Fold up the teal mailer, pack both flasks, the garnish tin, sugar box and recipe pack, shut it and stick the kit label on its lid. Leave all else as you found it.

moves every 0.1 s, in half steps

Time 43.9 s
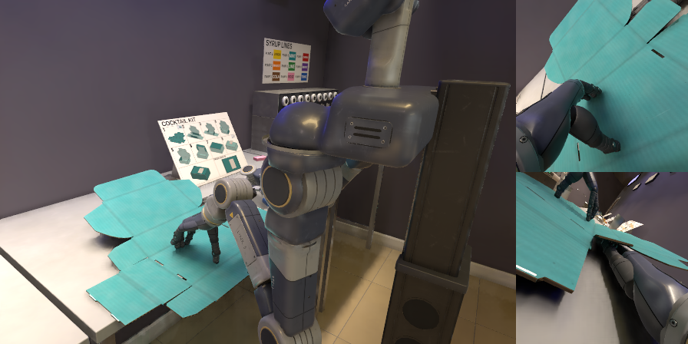C518 R471630506470588464444453432030t556604574i527644596m504653602r483645597l460622585e563595506 L469614438497600502579504439096t516509623i521394624m504394625r487393622l472396602e521615370

Rt501500499i501503495
Rt502500499
Rt500500499
Rt499500500i501504495 L504520498495500493500
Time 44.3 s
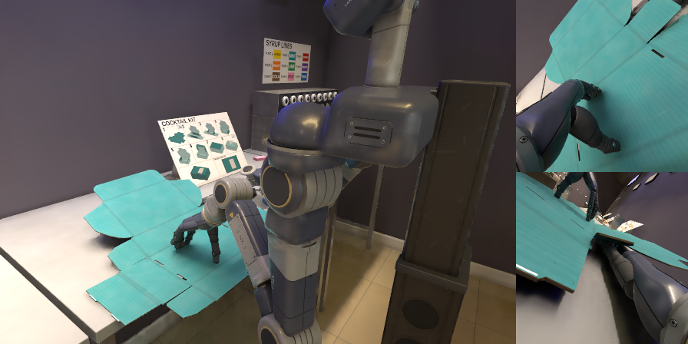C518 R471630506470588464444453432030t557604574i527643597m504653602r483645597l460622585e563595506 L469614438497600502579504439096t516509623i521394624m504393625r487393622l472396602e521615370

Rt498500501i501505494 L502524498m499499501
L502526498
Rt497501500
Rt499501499 L504524498m500500501
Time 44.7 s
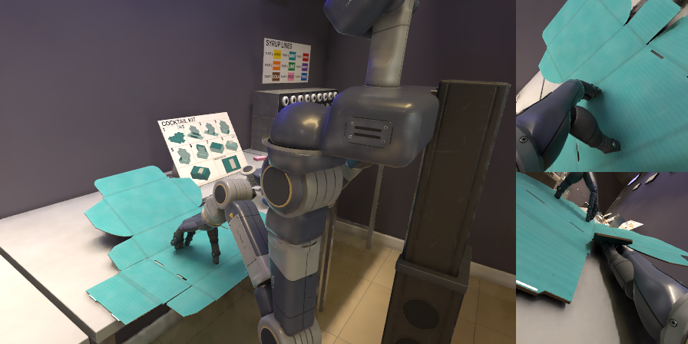C518 R471630506470588464444453432030t555604575i526643597m504653602r483645597l460622585e563595506 L469614438497600502579504439096t516509623i521394624m503393625r487393622l472396602e521615370

Ri503505493
hold
Ri503506493 Lm501500501
Rt501501498
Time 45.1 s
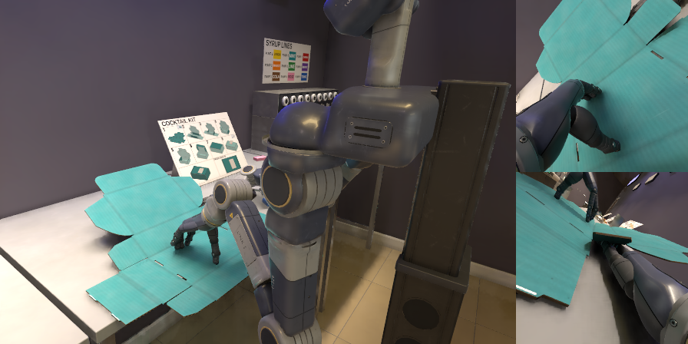C518 R471630506470588464444453432030t555604575i527644597m504653602r483645597l460622585e563595506 L469614438497600502579503439096t516509623i521394624m503393625r487393622l472396602e521615370

hold
Ri502506492
Rt502500499 L504522496m501500501
R499492494
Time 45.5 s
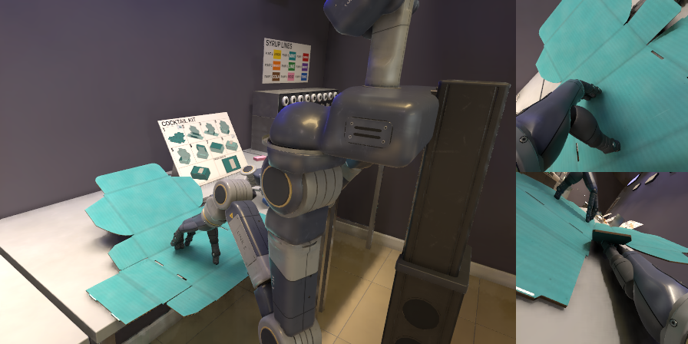C518 R471630506470588464444453432030t556604574i527644596m504653602r483645597l460622585e563595506 L469614438497600502579503439096t516509623i521394624m503393625r487393622l472396602e521615370

R493490491496498502500i501505493
R485486488496498504500t502499499e489490507 Lm502500501
R478484484495496506500i501504494 L504524498m502501502
R476482481495496506500t500500499
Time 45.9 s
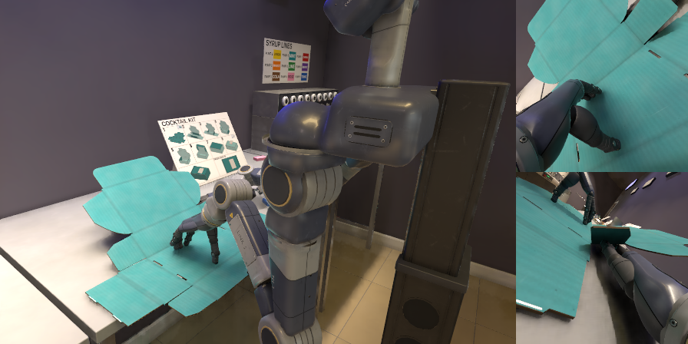C518 R467628504468586461446449433031t557603574i526643598m504653602r483645597l460622585e561593507 L469614438496600502580504440096t517507623i521394624m501392625r487393622l472396602e521614370

R474480479496496504500t500501499i502505492 Lm504502502
R476480479496496502500t498502499i503505493 Lm505503502
R476480479498496502500t497502499
R478480482500496502500i503503495
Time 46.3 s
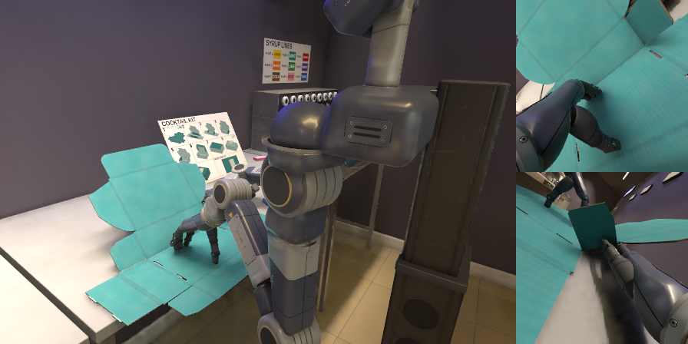C518 R462624501468584457449446433032t559603574i527647593m504653602r483645597l460622585e556591507 L469614438497600501580503440096t517507623i521394624m503392625r487393622l472396602e521614370

R478478482500496502500 Lm505503501
R478476482t495502499
R478474482500498498500t493503499i501501498 Lm505504502
R480472482502498498500i501501499 Lm505506502
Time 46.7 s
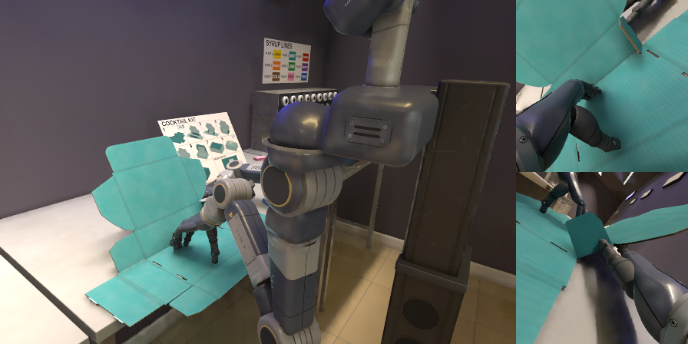C518 R458620498469584455452445432034t562601574i527647591m504653602r483645597l460622585e552589507 L468614438497600501580503440096t517506623i521394624m503390625r487393622l472396602e521614370

R482472484502496498500t490505499i501500500 L508524497
R483472486502496498500t489505500i502500501 Lm505507502
R485470488502494498500t491503500 Lm505508502
R493470487502494500500t491503500 Lt500501500m504509502
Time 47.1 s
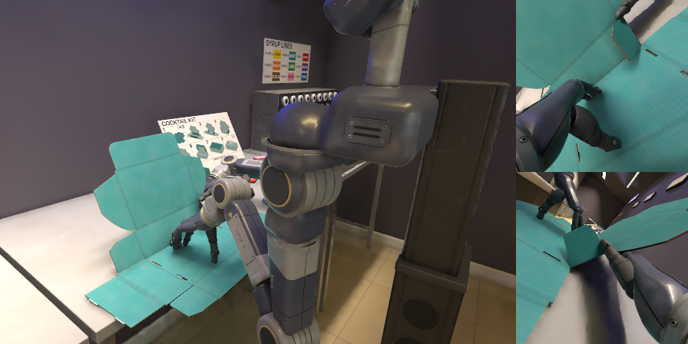C518 R456615495471584454455446429032t559603574i527647593m504653602r483645597l460622585e549586508 L468614438497600502580504441096t519506624i521394624m504390624r487393622l472396602e521614370

R502470484502496500500t492503500i502498503
R508474485502496498500t492503500i502497503 Lt498502500m504511503
R509482487t492503499i502498502 Lm505512503
R505488490t491504499i502499501 L512526499t498502499m505513503
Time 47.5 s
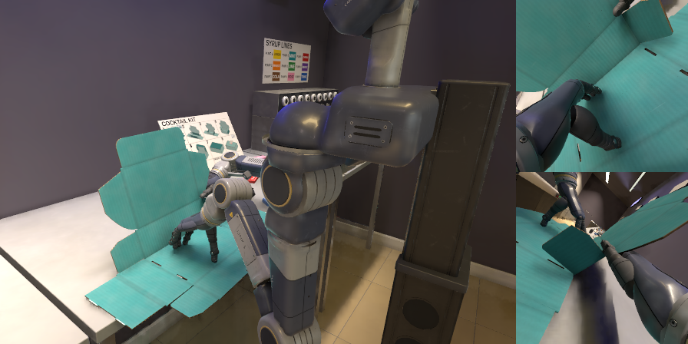C518 R458611493471584454457446428030t556604574i527643597m504653602r483645597l460622585e550587508 L468614438496600502581504441096t519505624i521394624m503390624r487393622l472396602e521614370

R501492494i502500500
Rt492503499 Lt498502499m505514503
Rt491503499 Lt498501500m505515504
Lm505515504
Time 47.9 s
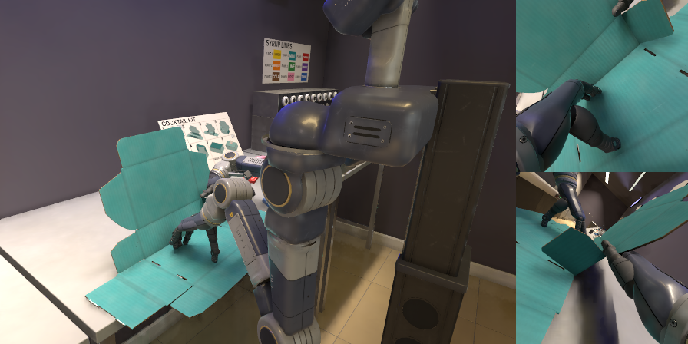C518 R458611493471584453457445428029t555604574i527643598m504653602r483645597l460622585e550587508 L468614438496600502580505441096t518506623i521394624m504390624r487393622l472396602e521614370

Rt491503499 Lt498501500m505516504
Rt491503499
Lm505517503
Rt492503500 Lt497501500
Rt493503500i502501499 Lm505518503
Ri502501498
Rt492503499
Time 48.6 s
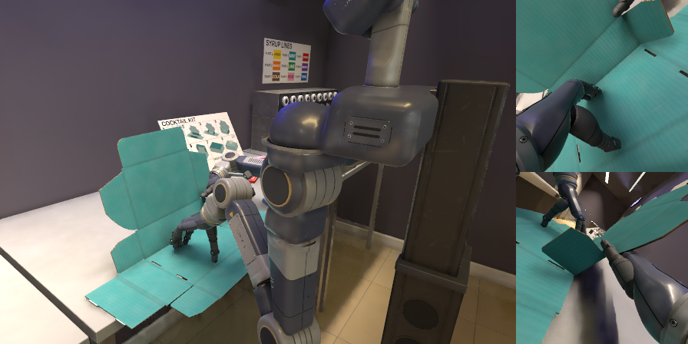C518 R458611493471584453457445428030t557603574i527643598m504653602r483645597l460622585e550587508 L468614438496600502580505441096t518506624i521394624m504392625r487393622l472396602e521614370

Rt491503499 Lm504518503
Ri502501499 Lm504518502
Rt492503500i501501499 Lt497500499m503518502
hold
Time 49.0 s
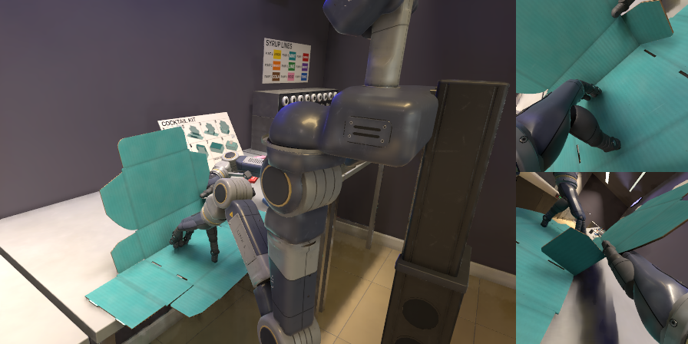C518 R458611493471584454457445428029t555604574i527643597m504653602r483645597l460622585e550587508 L468614439496600503580505440096t517507623i521394624m505393625r487393622l472396602e521614370

Rt491504500i501502498 Lt497500500
Rt490504500 Lm502517502
Rt491504500 Lt497500500m502516502
hold
Ri503500500 Lt497500500
Rt489504499 Lm501515503
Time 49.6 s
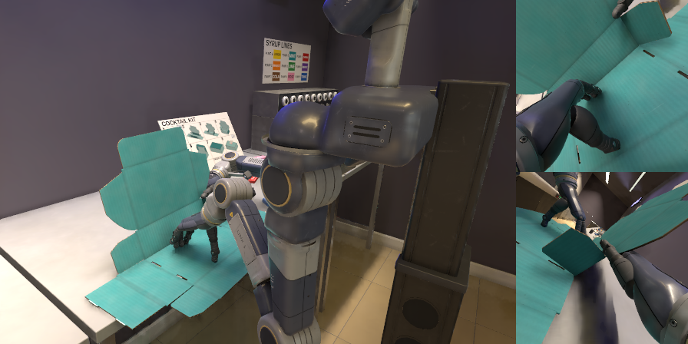C518 R458611493472584454457446428031t558603574i526644596m504653602r483645597l460622585e550587508 L468614439496600503580505440096t516507623i521394624m505395625r487393622l472396602e521614370

Rt490504499
Rt489504499
Rt490504499 Lt497500500
Ri503499501
Lm501514503
Rt489504499
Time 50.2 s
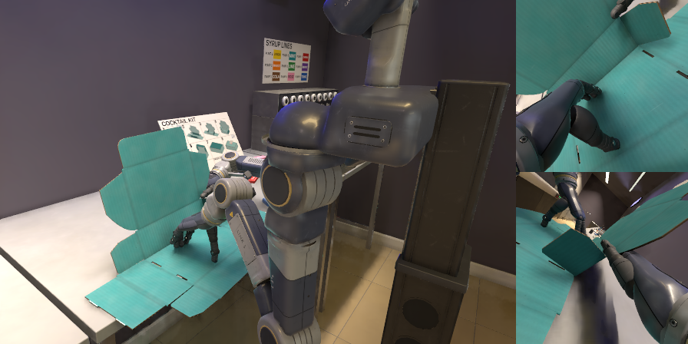C518 R458611493472584454457446428030t557604574i526644596m504653602r483645597l460622585e550587508 L468614439496600503580505440096t516506624i521394624m504394625r487393622l472396602e521614370

Lm501514502
R498492498t488504499
L507526493
Ri503499501 Lt497501499
Rt490503500
Lm502513502
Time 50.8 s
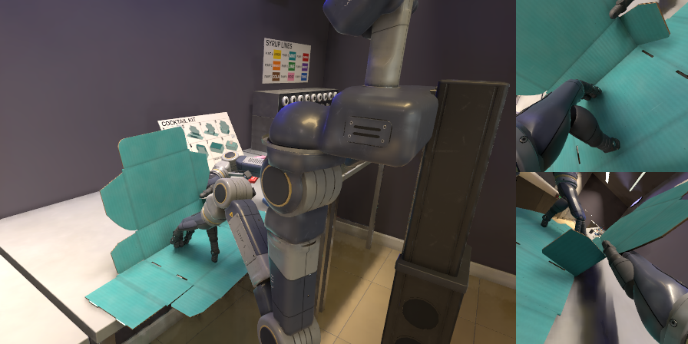C518 R458611493472584454457446428029t554604574i527643597m504653602r483645597l460622585e550587508 L468614439496600503580505440096t516506623i521394624m504394625r487393622l472396602e521614370

Lt496500500
hold
Rt491503499
hold
Ri503500500
Rt490504499
R500494500
R502498504t491503500 Lm501512503
R507502513t490503500
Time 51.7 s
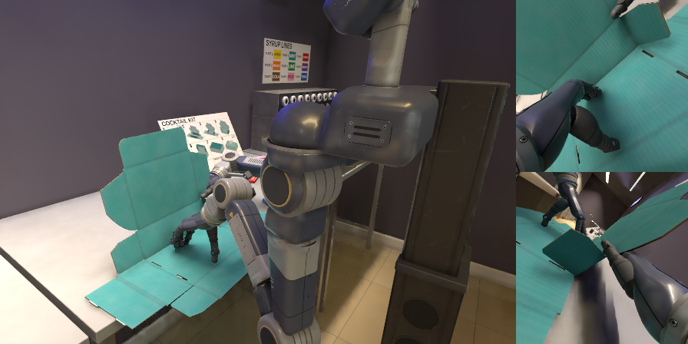C518 R458612493472584454457446428030t556604574i527644597m504653602r483645597l460622585e550587508 L469614439496600502580504440096t516506623i521394624m504394625r487393622l472396602e521614370

R512508523
R514508534e502486514 L507524493t497500500m500512502
R518506540
R520506540 L503524494m498511501
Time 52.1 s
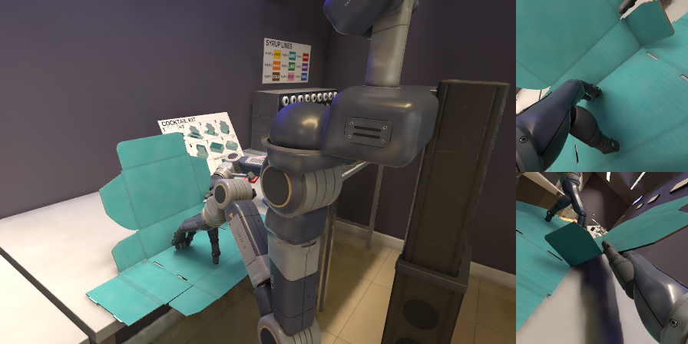C518 R461615499472585455456447427029t554604574i527643598m504653602r483645597l460622585e551586510 L469614439497600502579503438096t514509623i521394624m507397626r487393622l472396602e521614370

R520504540i503501498 Lm498509501
R518504538498498500500 Lt500497500
R518504536t496502500 L503522490t500497501m497507502
R518504536t497501500 Lt501497501m497506502
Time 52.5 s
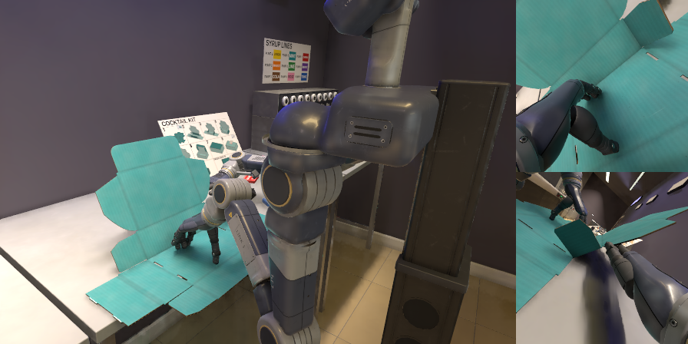C518 R465615508472584454457446428027t549607574i528643597m504653602r483645597l460622585e551583512 L469615439498600501579503438096t513509622i521394624m506397626r487393622l472396602e521614370

R516504534t502499500i501500499 Lm496506502
R515502532t503499500 L501524492t502498501
R511500525i500499500 Lm496505501
R510500515t505498500i500501500 Lt503498501m496504501
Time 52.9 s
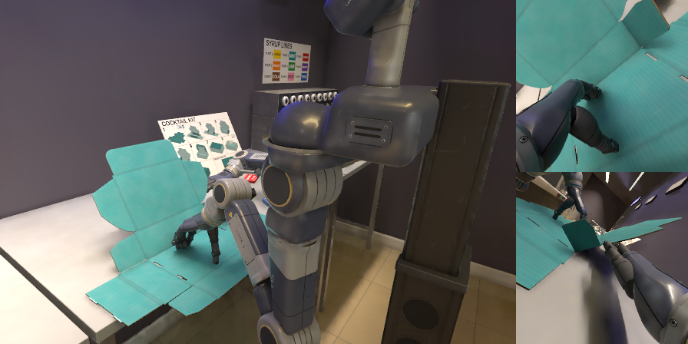C518 R468616515472584454457446428027t552605574i528641598m504653602r483645597l460622585e550579514 L469615439498600501578502438096t513509623i521394624m505397626r487393622l472396602e521614371

R505500507t503499500i500502499 L501524490t504498501
Rt503499500i500501499 Lm496503501
Ri500501499 Lt505498500m496502501
Lt505499500m496502501
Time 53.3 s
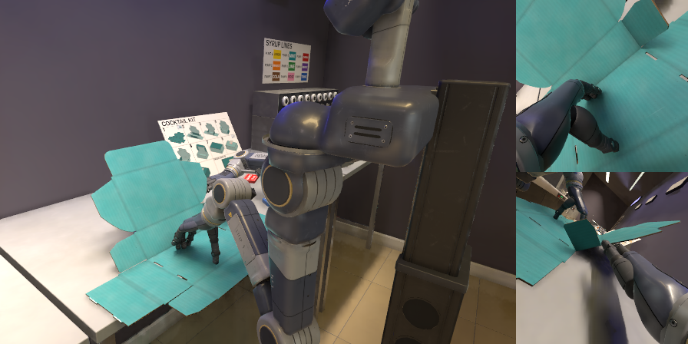C518 R469616516472584454457446428029t556604574i526642598m504653602r483645597l460622585e549579514 L469615439498600501578502438096t513509623i521394624m504396625r487393622l472396602e521614371

R498498496i501502498 Lm496502501
Rt501499500 Lt506499501m496501501
Ri501502498
Rt499500500 Lm496500501
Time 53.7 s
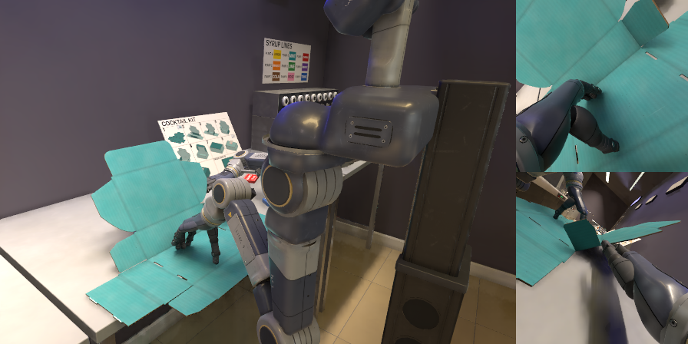C518 R468616516472584454457446428030t556604574i526643597m504653602r483645597l460622585e549579514 L469615439498600501578502438096t514508623i521394624m504396625r487393622l472396602e521614371

Rt499500500i501502498 Lt506499500
hold
Ri501502497 Lt507499500m497499501
hold
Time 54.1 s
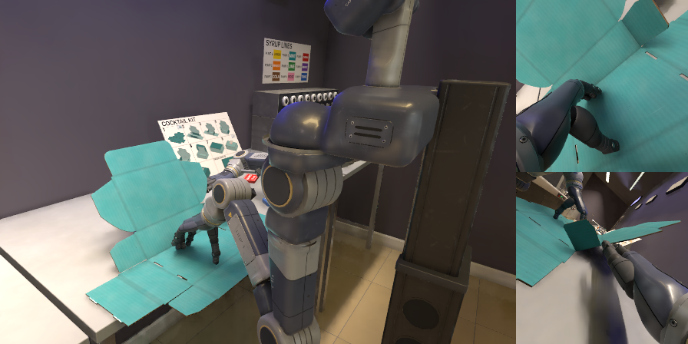C518 R468616516472584454457446428030t555604574i526643597m504653602r483645597l460622585e549579514 L469615439498600501578502438096t514508623i521394624m503395625r487393622l472396602e521614371

hold
Ri502502498 Lt506499501m497499501
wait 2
Lm498498501
Lt505499500
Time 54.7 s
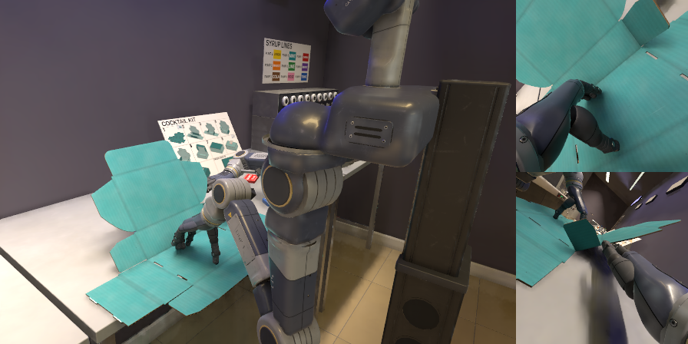C518 R468616516472584454457446428030t555604574i527644596m504653602r483645597l460622585e549579514 L469614438498600501578502438096t515508623i521394624m503395626r487393622l472396602e521614371

hold
Ri501501498 Lm498498500
hold
Lm498498500
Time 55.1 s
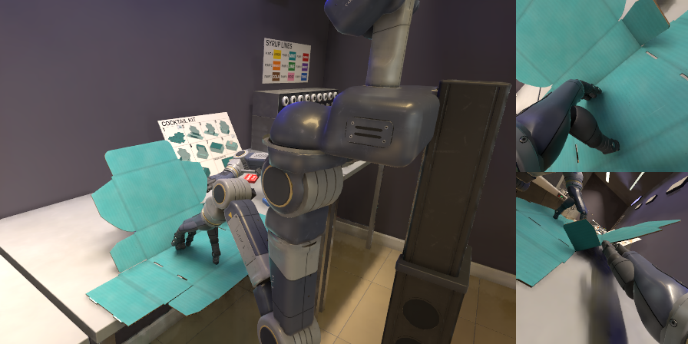C518 R468616516472584454457446428030t555604574i527644596m504653602r483645597l460622585e549579514 L469615438498600501578502438096t515508623i521394624m503394625r487393622l472396602e521614371

Lt504500501
Lm498497501
hold
Lm499497500
Lm499496500
Ri501501499 Lt504500500
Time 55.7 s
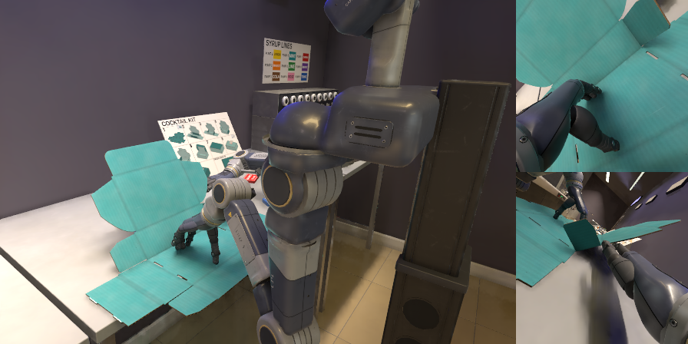C518 R468616516472584454457446428030t555604574i527644596m504653602r483645597l460622585e549579514 L469615438498600501579502438096t515508623i521394624m504394625r487393622l472396602e521614371

hold
hold
hold
Lm499496500
Lm499495500
hold
hold
Ri501500500
Lm498495500
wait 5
Lm499496500
hold
hold
hold
hold
Lm499497500
hold
hold
Ri502501499
hold
Lm500497501
hold
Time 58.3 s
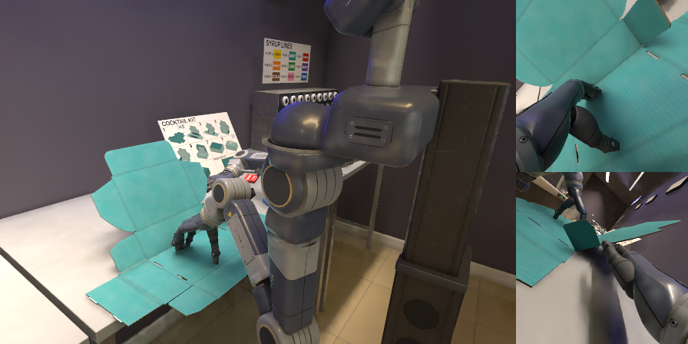C518 R468616516472584454456446428030t555604574i527644597m504653602r483645597l460622585e549579514 L469615438499600501579501438096t515508623i521394624m504393625r487393622l472396602e521614371

Lm500498501
hold
Lm499498500
hold
R506498505502500500500
R518492518506502497500
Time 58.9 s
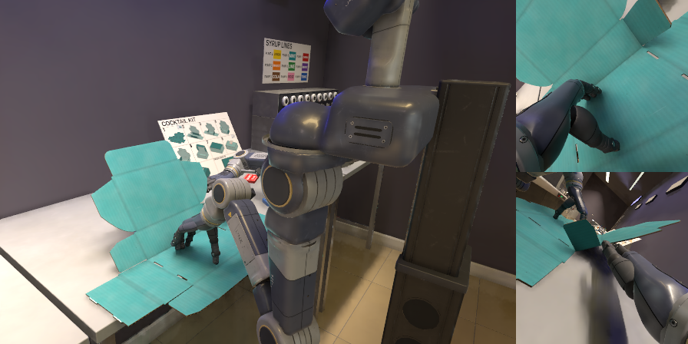C518 R469616516472585454456447428030t555604574i527644597m504653602r483645597l460622585e550579515 L469615438499600501579502439096t515508623i521394624m504393625r487393622l472396602e521614371

R535486534511502493500
R551476550515504492500e543490527
R559466547519504490500i499500500
R559456514522504486500
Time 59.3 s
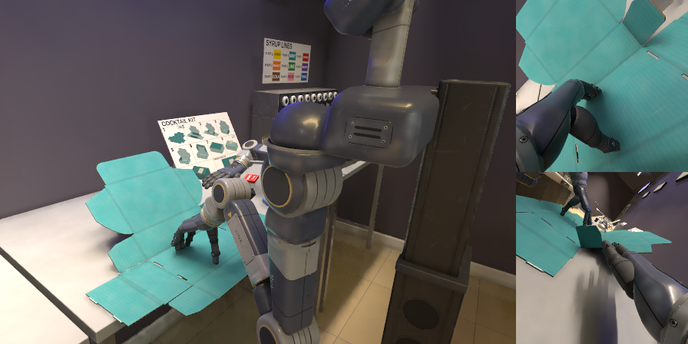C518 R479611526477591465451458424030t555604574i528644596m504653602r483645597l460622585e559578519 L469615438499600501579502439096t515508623i521394624m504393625r487393622l472396602e521615371

R550450481524506482500i499499501
R546446461526506481500 Lm499499501
R543444454526504481500e547498509
R543444452526504481500
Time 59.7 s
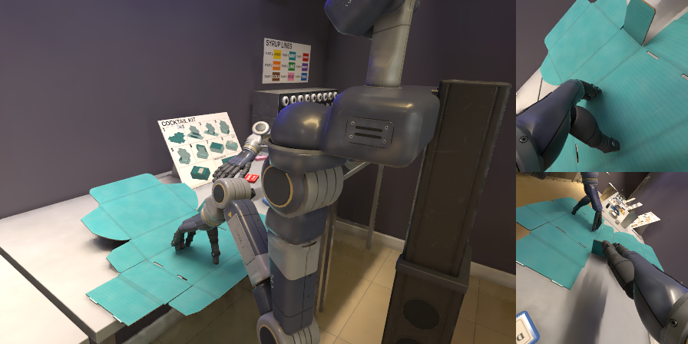C518 R490600521489598484444481420030t555604574i527643597m504653602r483645597l460622585e572580521 L469615438499600501579502438096t515508623i521394624m504393625r487393622l472396602e521615371

R539444452524504480500
R530452449524504480500
R516464443524502480500
R501480436524500480500 Lm500499500
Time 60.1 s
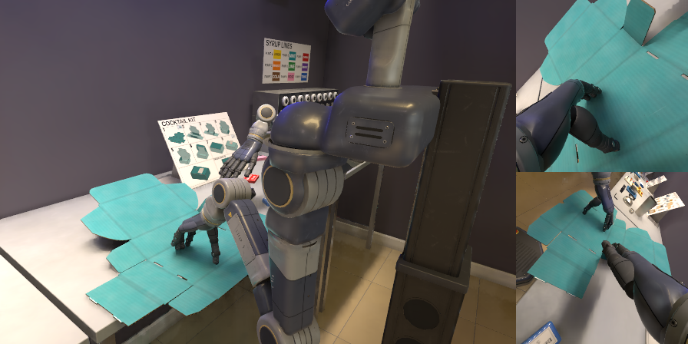C518 R498590511503600504440505420030t555604574i527643597m504653602r483645597l460622585e574576524 L469615438498600501579502438096t515508623i521394624m504393625r487393622l472396602e521615371

R487498434524500482500
R478520441522500484500e459480504
R477538455517500488500 Lm499500501
R482546478509500493500 Lm499500501
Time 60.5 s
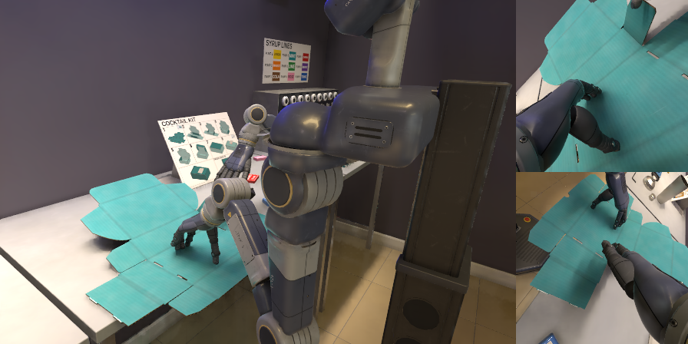C518 R495594500515597521442525423030t555604574i527643597m504653602r483645597l460622585e566572525 L469615438499600501579501439096t515508623i521394624m504393625r487393622l472396602e520615371

R490542495
R497524506
R505508511
R510500517
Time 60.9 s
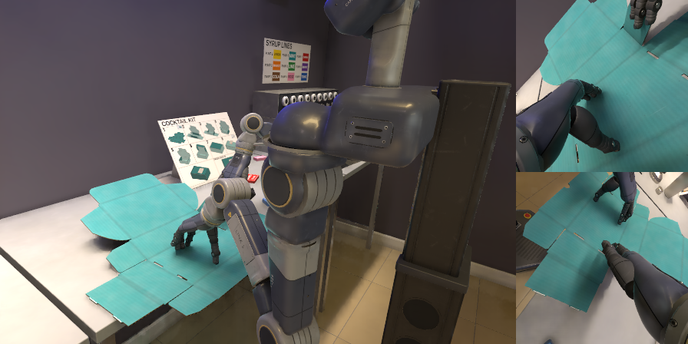C518 R494600500516596521442527423030t555604574i527643597m504653602r483645597l460622585e566575523 L469615438499600501579502438096t515508623i521394624m504393625r487393622l472396602e521615371

R514502520498500502500
R514508520496504504500
R514512520496508504500 Lm499500501
R514514518493510505500
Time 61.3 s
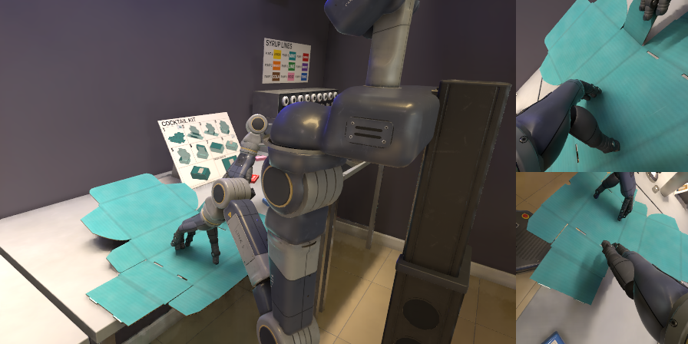C518 R497601505514597518439523424030t555604574i527643597m504653602r483645597l460622585e571577523 L469615438499600501579501438096t515508623i521394624m504393625r487393622l472396602e521615371

R512516517493512507500
R512520515493512507500
R511522511491514507500e534522488
R509520507493516507500 Lm499501501
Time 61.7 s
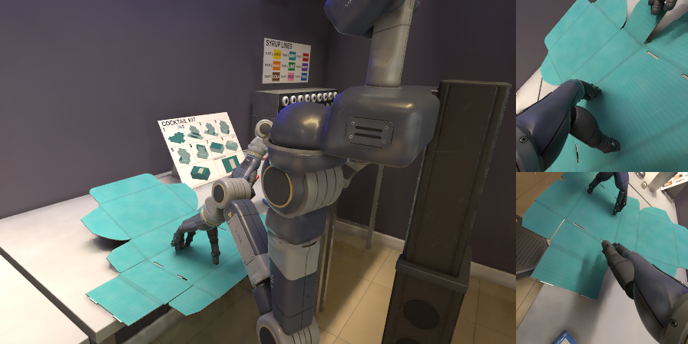C518 R500606508510599511431515429030t555604574i527643597m504653602r483645597l460622585e579582520 L469615438499600501579502438096t515508623i521394624m504393625r487393622l472396602e521615371

R508520503493518507500
R506518501493518505500
R506516501495518506500
R504518498495518508500
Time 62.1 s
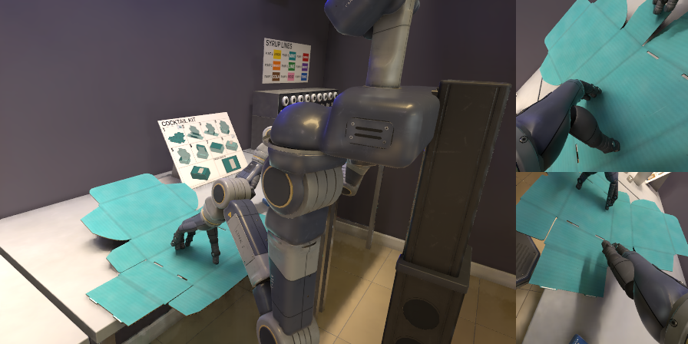C518 R501610509507600505422508438030t555604574i527643597m504653602r483645597l460622585e585588516 L469615438499600501579502438096t515509623i521394624m504393625r487393622l472396602e520615371

R502520496495516508500
R501518494495516508500
R500518496495516508500
R498516498498514504500
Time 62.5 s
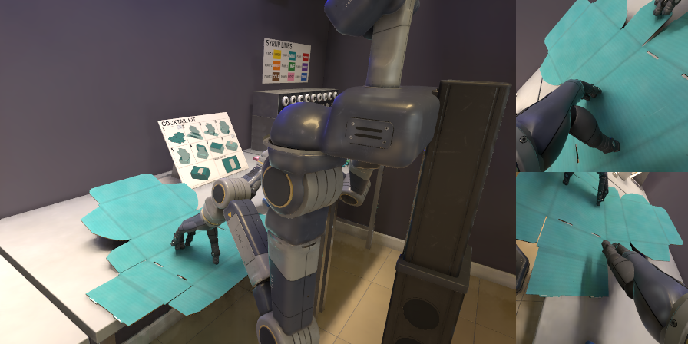C518 R501614508501600501414501449030t555604574i527643597m504653602r483645597l460622585e589594509 L469615438499600501579502438096t515508623i521394624m504393625r487393622l472396602e520615371

R496512498500510502500
hold
hold
Lm499501502
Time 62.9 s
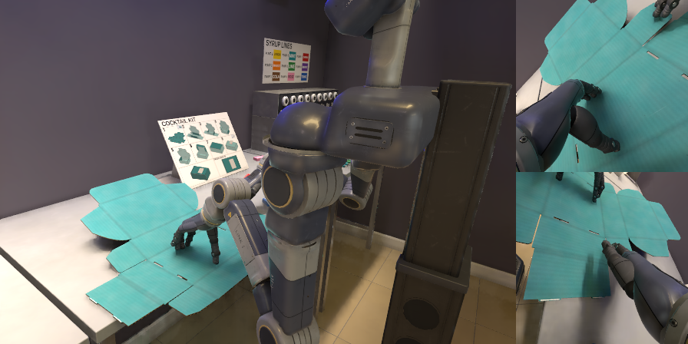C518 R501616508500600500412500453030t555604574i527643597m504653602r483645597l460622585e590596507 L469615438499600501579502438096t515509623i521394624m504393625r487393622l472396602e520615371

hold
R498500500
Lm499501501
hold
R498500498
hold
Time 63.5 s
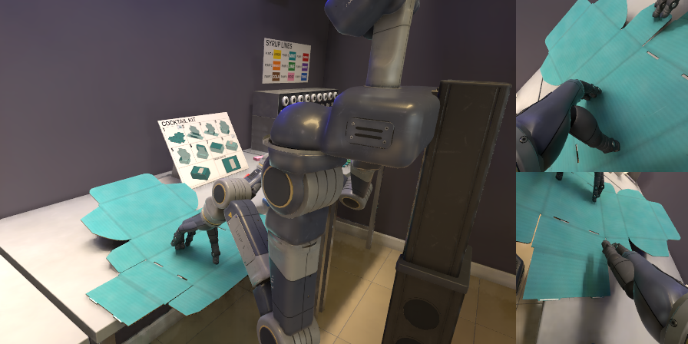C518 R501616508500600501412500452030t555604574i527643597m504653602r483645597l460622585e590596507 L469615438498600501579502438096t515508623i521394624m504393626r487393622l472396602e521615371

hold
Lm499501500
hold
hold
hold
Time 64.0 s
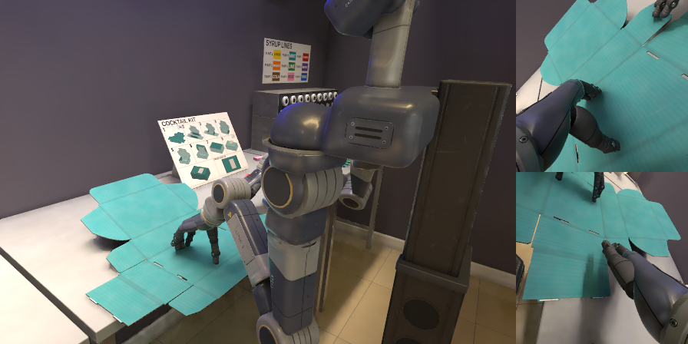C518 R500616508500600500412500452030t555604574i527643597m504653602r483645597l460622585e590596507 L469615438499600501579502438096t515509623i521394624m504393625r487393622l472396602e520615371

hold
hold
hold
Lm499502501
hold
hold
hold
Lm500502502
hold
hold
hold
hold
Lm499502501
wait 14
Lm499502500
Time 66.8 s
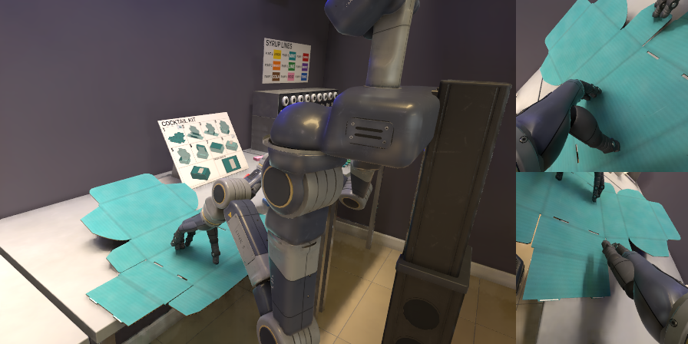C518 R501616508500600501412500452030t555604574i527643597m504653602r483645597l460622585e590596507 L469615438498600501579502438096t515509623i521394624m504394625r487393622l472396602e521615371

hold
hold
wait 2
Lm499502502
hold
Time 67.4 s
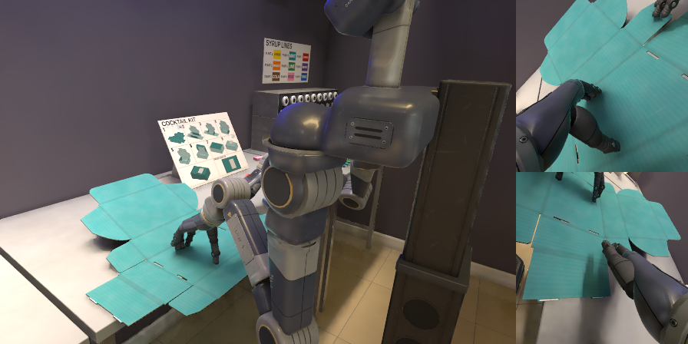C518 R500616508500600500412500452030t555604574i527643597m504653602r483645597l460622585e590596507 L469615438499600501579501438096t515509623i521394624m504394625r487393622l472396602e520615371

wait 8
Lm500502501
hold
Lm500502502
hold
hold
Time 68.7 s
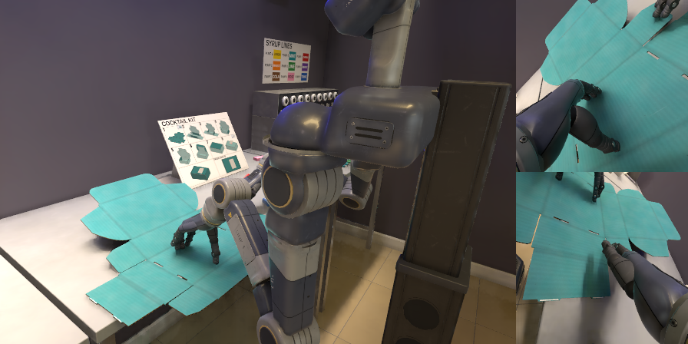C518 R501616508500600501412500452030t555604574i527643597m504653602r483645597l460622585e590596507 L469615438498600501579502439096t515509623i521394624m504394626r487393622l472396602e521615371

hold
Lm499502501
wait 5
Lm499502500
hold
hold
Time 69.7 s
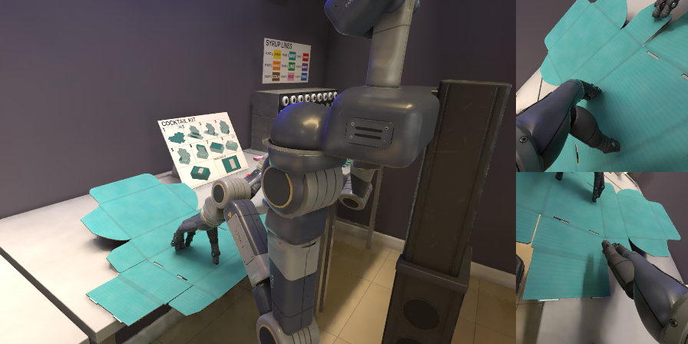C518 R500616508500600500412500452030t555604574i527643597m504653602r483645597l460622585e590596507 L469615438499600501579502438096t515509623i521394624m504394625r487393622l472396602e520615371

hold
hold
hold
hold
Lm500502502
hold
hold
hold
hold
hold
Lm499502501
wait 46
Lm499503502
hold
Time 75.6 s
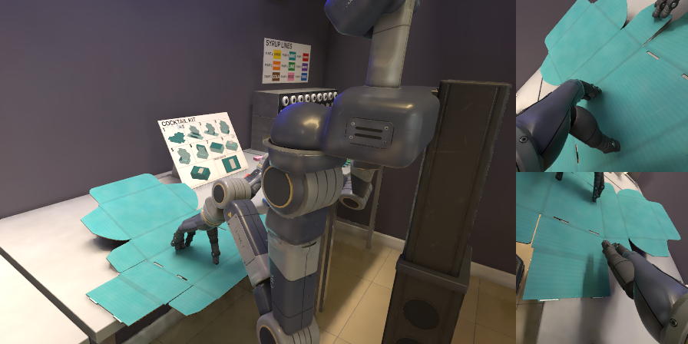C518 R501616508500600501412500452030t555604574i527643597m504653602r483645597l460622585e590596507 L469615438498600501579502438096t515509623i521394624m504394625r487393622l472396602e521615371

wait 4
Lm499502501
hold
hold
hold
Lm500502500
hold
hold
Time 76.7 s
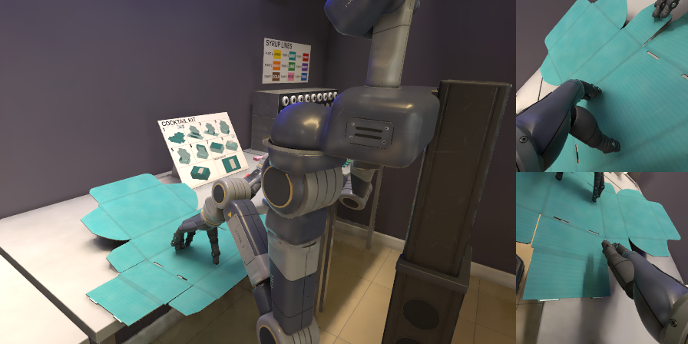C518 R500616508500600500412500452030t555604574i527643597m504653602r483645597l460622585e590596507 L469615438499600501579502438096t515509623i521394624m504394625r487393622l472396602e520615371

hold
hold
Lm499503502
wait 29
Lm500502502
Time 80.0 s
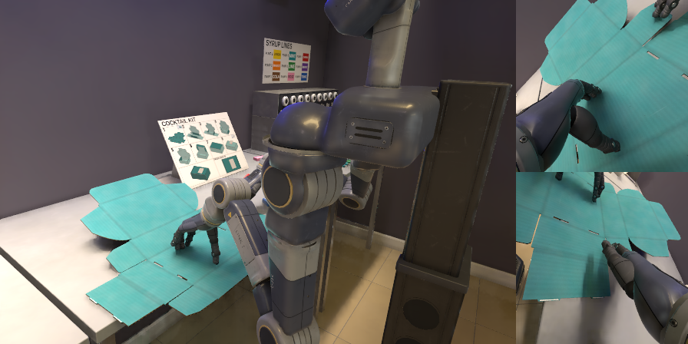C518 R500616508500600501412500452030t555604574i527643597m504653602r483645597l460622585e590596507 L469615438498600501579502438096t515509623i521394624m504394625r487393622l472396602e521615371

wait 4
Lm499502501
hold
hold
Lm499502500
hold
